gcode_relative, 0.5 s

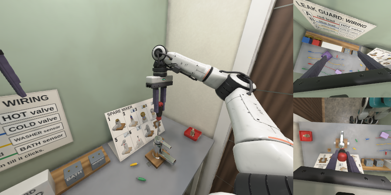R 406 -431 332, -4 1 -100, 16 99 0, 31. L 567 63 459, 31 -8 -95, 33 -93 19, 128. Base. Camera 135 -66 552, 66 -67 -33, -71 -70 0

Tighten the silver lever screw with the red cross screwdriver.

T1 G91 G1 X-0.6 Y-2.6 Z-4.0 A0.2 B-0.2 C0.4 S0.1
